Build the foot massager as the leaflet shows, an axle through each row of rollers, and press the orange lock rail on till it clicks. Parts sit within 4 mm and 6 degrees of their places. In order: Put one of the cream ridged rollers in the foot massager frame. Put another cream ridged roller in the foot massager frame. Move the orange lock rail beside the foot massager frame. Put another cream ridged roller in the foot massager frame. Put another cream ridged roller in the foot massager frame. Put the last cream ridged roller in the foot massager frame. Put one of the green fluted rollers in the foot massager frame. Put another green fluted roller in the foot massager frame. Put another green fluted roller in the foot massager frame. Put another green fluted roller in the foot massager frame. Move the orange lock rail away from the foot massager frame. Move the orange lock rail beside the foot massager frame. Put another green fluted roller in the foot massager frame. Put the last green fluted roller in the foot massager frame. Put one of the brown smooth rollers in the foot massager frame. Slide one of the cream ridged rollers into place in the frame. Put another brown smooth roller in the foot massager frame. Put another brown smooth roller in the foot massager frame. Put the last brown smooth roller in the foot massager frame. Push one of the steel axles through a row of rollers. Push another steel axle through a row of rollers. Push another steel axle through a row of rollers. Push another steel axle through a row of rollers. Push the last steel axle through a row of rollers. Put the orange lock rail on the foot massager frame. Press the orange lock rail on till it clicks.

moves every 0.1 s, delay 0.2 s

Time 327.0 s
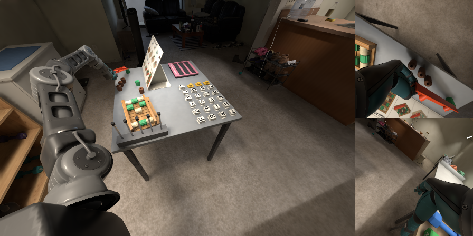C549 R601599180500600500589500545096t515488623i521606624m504606625r487607622e529540093 L386608454520540589480413544000t514461623i524449625m506446625r489457555e395558336 E563549

L496504490501502495500e488506490
L497504490501503495500e488508490
L497504490501503496500e488508489
L497504490502503496500e487507489
L498505488502503496500e487505487
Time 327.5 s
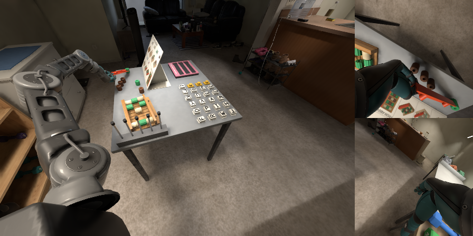C549 R601599180500600500589500545096t515488623i521606624m504606625r487607622e529541092 L382611447527535590472414542000t515461624i524449625m505448624r489457555e386560328 E563549

L500504486502503497500
L502503486501504498500
L504501487501504498500
L505502488501503499500
L505502487501503499500
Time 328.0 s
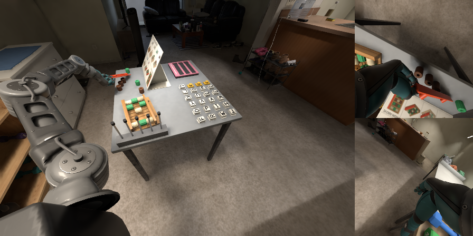C549 R601599180500600500589500545096t515488623i521606624m504606625r487607622e529541092 L382613441533531589470414541000t515461624i524449625m505448624r489457555e381562322 E563549

L505502486500503499500
L505502486501503499500
L505502486501503499500
L505502486501504499500
L505502487500504499500
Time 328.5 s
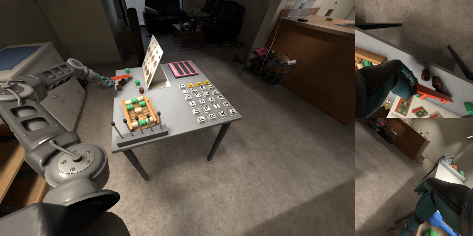C549 R601599180500600500589500545096t515488623i521606624m504606625r487607622e529541092 L385614434538529588471414542000t515461624i524449625m505448624r489457555e376561316 E563549

L505502487500503499500
L505502487501503499500
L505503486501503499500t508464480i494522488m500514491
L505503488502503498500
L505502490503502498500
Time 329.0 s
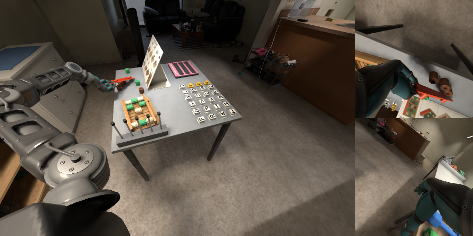C549 R601599180500600500589500545096t515488623i521606624m504606625r487607622e529541092 L388615426544527585472414542000t515461624i524449625m505448624r489457555e372560308 E563549

L503501494505501498500
L501501497506499499500m498513492
L500501500508498499500
L500501500508497498500
L500501500508497498500
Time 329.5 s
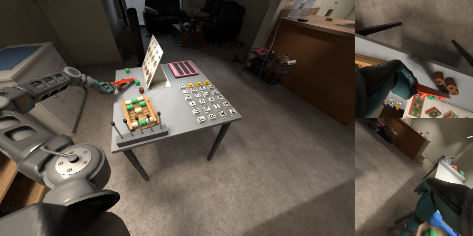C549 R601599180500600500589500545096t515488623i521606624m504606625r487607622e529541092 L390616423546521586470412537000t515462624i523449625m507448624r489457555e369562303 E563549

L501500500508498499500
L501493502507499503500
L503485504504501506500i495521489m496512493
L503479506502502509500
L504479507501503510500
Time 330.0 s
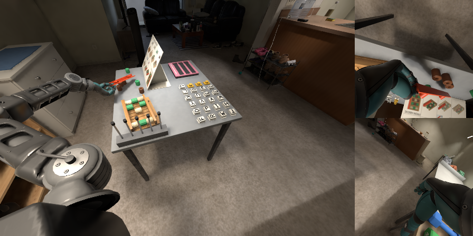C549 R601599179500600500589500545096t515488623i521606624m504606625r487607622e529541092 L390615423543509590469408524000t516462624i523449625m509448624r489457555e367566298 E563549

L503482506500502509500
L502486504500501506500
L501491502500501503500
hold
hold
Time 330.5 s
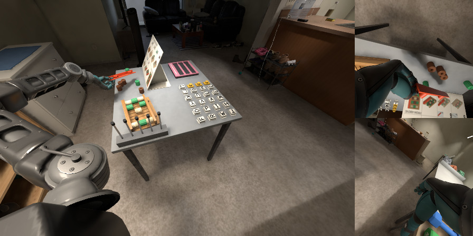C549 R601599180500600500589500545096t515488623i521606624m504606625r487607622e529541092 L391606426544514588483404524000t516462624i523448625m508448624r489457555e369557301 E563549

hold
L499500506501498501500
L497500512501496502500
L497500520501493504500
L496500525501491505500
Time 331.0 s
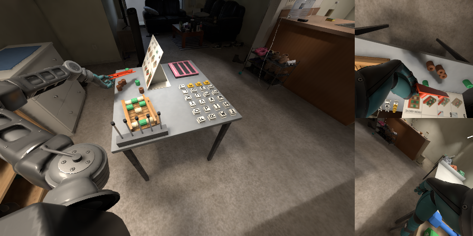C549 R601599179500600500589500545096t515488623i521606624m504606625r487607622e529541092 L391605427543515589485404523000t516462624i523448625m508448624r489457555e370555303 E563549

L497500531502490505500
L497500535502488505500
L498502536501487503500
L499503535500486501500
L500504532499487498500i495520490m497513493
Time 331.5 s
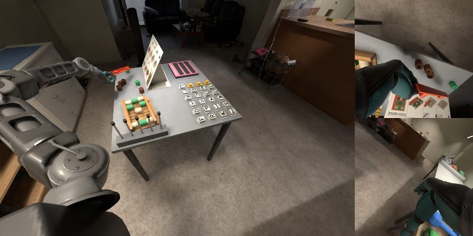C549 R601599180500600500589500545096t515488623i521606624m504606625r487607622e529541092 L389605440529516594489403520000t516461624i523448625m508448624r489457555e377552313 E563549

L502506529499487497500
L503505526499489496500e524502526
L503505521498491496500e524501524
L501504514497494496500e518503518
L500504507496497497500t506463479m502511494
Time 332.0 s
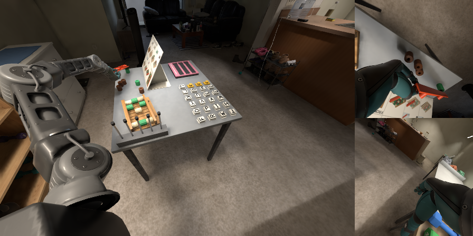C549 R601599180500600500589500545096t515488623i521606624m504606625r487607622e529541092 L389608456508518598482403519000t516462624i524448625m503449624r489457555e388552328 E563549

L499502502496499498500
L500501501496500499500
L500499501496501499500
L500500500495501499500t505464480i493521489
L500499500495501499500
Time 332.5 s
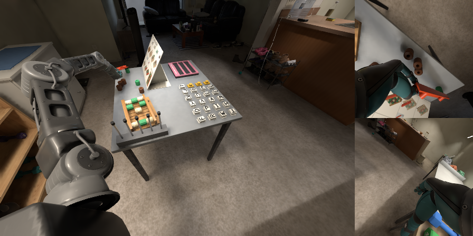C549 R601599180500600500589500545096t515488623i521606624m504606625r487607622e529541092 L389609460504525597476406525000t516461624i524448626m501449624r489457555e395554334 E563549

L500499500496501500500
L500499501496501500500t504464480m504512493
L500499501496501499500
L500499501495501499500
L500499500495500499500
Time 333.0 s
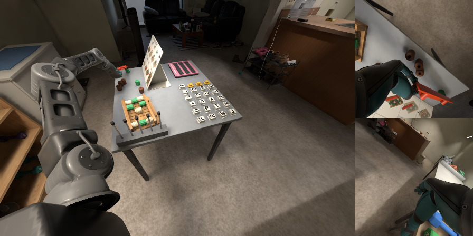C549 R601599180500600500589500545096t515488623i521606624m504606625r487607622e529541092 L389609460506532595476408532000t516461624i525448626m501449624r489457555e397556336 E563549

L500499500496500499500
L500499501496501499500t504464480i493522488m504513492
L500498501496501500500
L500499500496501499500
L500499496497501499500
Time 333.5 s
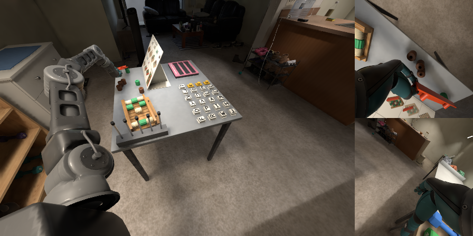C549 R601599180500600500589500545096t515488623i521606624m504606625r487607622e529541092 L389609460508539592474412539000t515461624i524448626m502448624r489457555e401560340 E563549

L500499491497502498500
L500498488498503498500
L500499486499503498500t503465481m503515492
L500500486500503498500
L500500486500504498500
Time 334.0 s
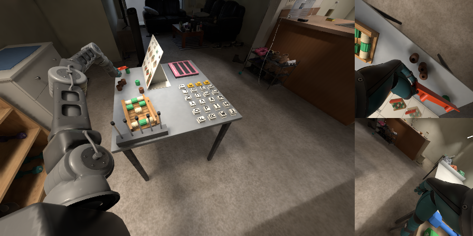C549 R601599180500600500589500545096t515488623i521606624m504606625r487607622e529541092 L389608457512543589474415545000t515461623i524448626m502448624r489457555e400559339 E563549

L500501487500504498500
L499500488500504498500t503466481m500515491
L499500488500504498500
L499500488500504499500
Lm498513493
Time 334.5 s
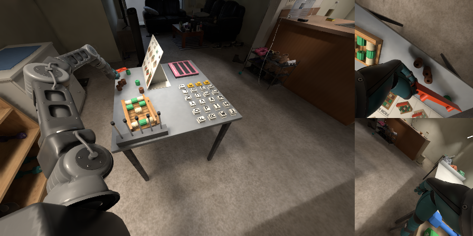C549 R601599180500600500589500545096t515488623i521606624m504606625r487607622e529541092 L389608450519543588474415546000t515460623i524448625m507447625r489457555e393554332 E563549

L500500497
L501500500500500499500
hold
hold
L501500496500500498500
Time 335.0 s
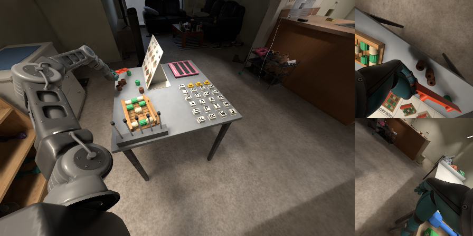C549 R601599180500600500589500545096t515488623i521606624m504606625r487607622e529541092 L389608448522542588474416547000t514460623i524449625m509447625r489457555e391553331 E563549

L503501492501500496500
L502501489501500495500
L502501489500500495500t505466481
L502501488500501495500
L503502487500502495500e486503486
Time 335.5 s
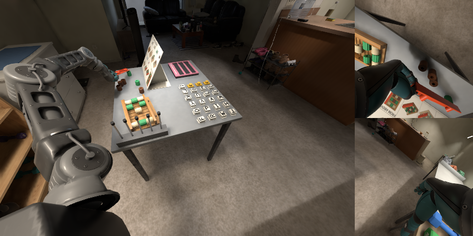C549 R601599179500600500589500545096t515488623i521606624m504606625r487607622e529541092 L390609444524540588469417546000t514460623i524449625m509446625r489457555e387552327 E563549

L502502486501503496500i494521489m496514492
L502503486501503497500
L501503486501504498500
L501503486501504498500
L501503486501505499500t506466482m496515491
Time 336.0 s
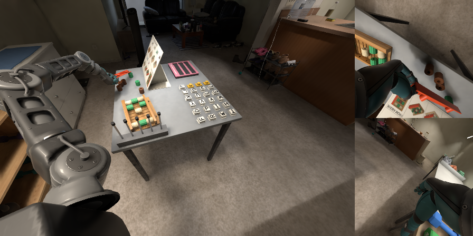C549 R601599180500600500589500545096t515488623i521606624m504606625r487607622e529540093 L393609440529538588466419547000t514460623i524449625m509446625r489457555e383553323 E563549

L501503486501505499500
L501503486501505498500
L501503486501504498500t508466481m501517490
L501503486501504498500
L501503486501504499500
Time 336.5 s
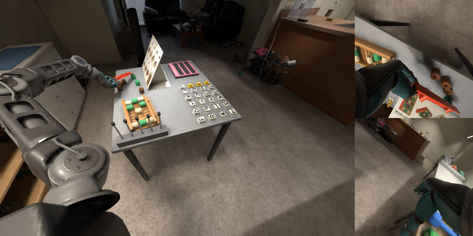C549 R601599180500600500589500545096t515488623i521606624m504606625r487607622e529540093 L394611433537535586467419548000t513460623i524449625m503447625r489457555e378553317 E563549

L501503486501505499500
L501502487501505498500
L500502492e495506492
Le498504496
hold
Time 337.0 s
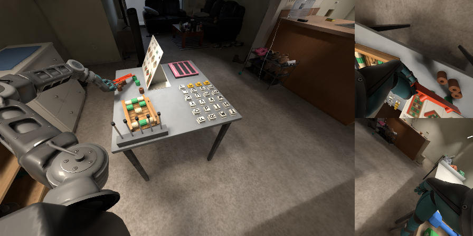C549 R601599180500600500589500545096t515488623i521606624m504606625r487607622e529540093 L395612426545533583468419549000t514460623i524449625m506446625r489457555e375554311 E563549

hold
hold
hold
L500500500502499500500
L500500500505498500500
L500501499506498500500
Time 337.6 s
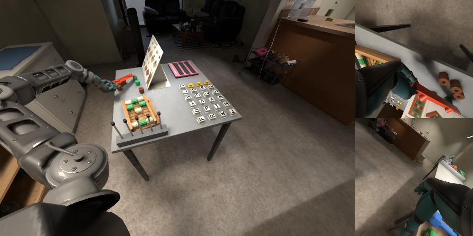C549 R601599180500600500589500545096t515488623i521606624m504606625r487607622e529541092 L393613423545532583468419549000t514460623i524449625m506446625r489457555e373556308 E563549

L501501499507498499500
L501501500507498499500
L500501500507498499500
L500501500507498499500
L500501500508498499500
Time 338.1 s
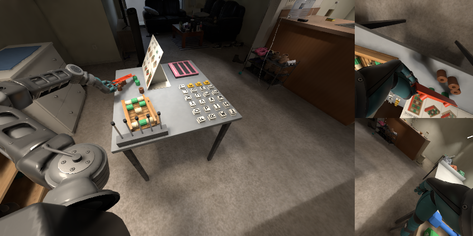C549 R601599180500600500589500545096t515488623i521606624m504606625r487607622e529541092 L393613423542522588466414538000t515461623i524449625m506447625r489457555e370558303 E563549

L501501500508498499500
L499500500507498500500
L499495501505501503500
L498490502504504507500
L498486504502505509500
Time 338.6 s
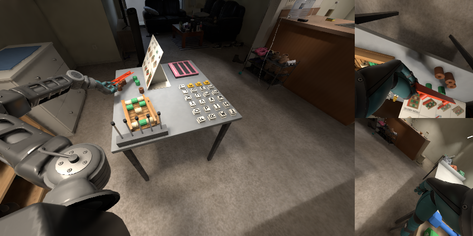C549 R601599179500600500589500545096t515488623i521606624m504606625r487607622e529541092 L393613423539511591464410526000t515461623i524449625m506447625r489457555e368561299 E563549

L497485503501505509500
L496486501502507508500
L493489497503510508500
L491494492503511506500
L489498488503512504500
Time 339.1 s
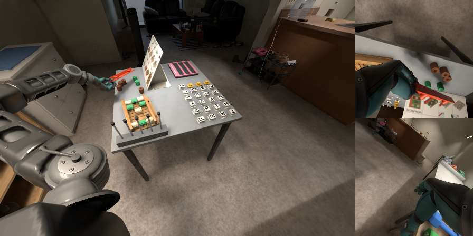C549 R601599180500600500589500545096t515488623i521606624m504606625r487607622e529541092 L392607424547514587480405526000t515461623i524449625m506447625r489457555e369557300 E563549

L488500486504513502500e494520493
L487501486504514502500e494525494
L487501486503514502500e496521496
L488501486503513502500
L490503486503513502500
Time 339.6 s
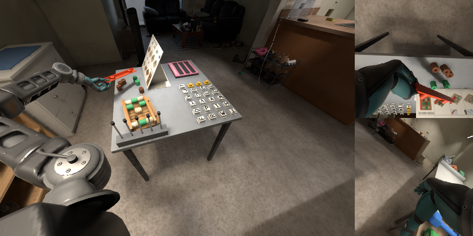C549 R601599179500600500589500545096t515488623i521606624m504606625r487607622e529540092 L387605417565513575492403523000t515461623i524449625m506447625r489457555e367565297 E563549

L490503487503513501500
L492503489503513501500
L494504491503514501500
L496504493502514501500
L498505495502514500500
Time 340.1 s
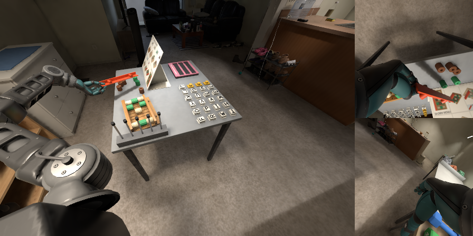C549 R601599180500600500589500545096t515488623i521606624m504606625r487607622e529540093 L384606412579512560499402520000t515461623i524449625m506447625r489457555e368569299 E563549

L500505496502513500500
L501505496502513499500
L501505496501514500500
L502506497501514500500
L502505497502513500500
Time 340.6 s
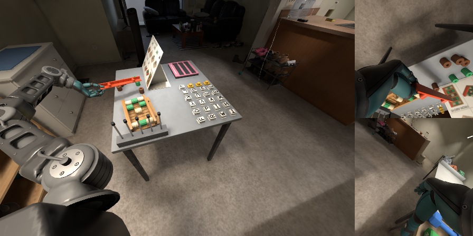C549 R601599180500600500589500545096t515488623i521606624m504606625r487607622e529540093 L384609408591510540504401516000t515461623i524449625m506447625r489457555e370573306 E563549

L501504497502511499500
L500503498501509499500
L501503499500506500500
L501501500500504500500
hold
